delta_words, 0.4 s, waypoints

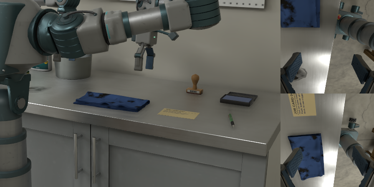R 19 329 1495, -6 99 -14, -35 -15 -93, 96. L -255 326 1595, -4 99 -14, -34 -15 -93, 96. Camera 479, 1 26 96, 100 -2 0

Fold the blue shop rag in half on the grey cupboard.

R right 2 away 1 tipaway 0 open 1 L away 1 tipaway 0
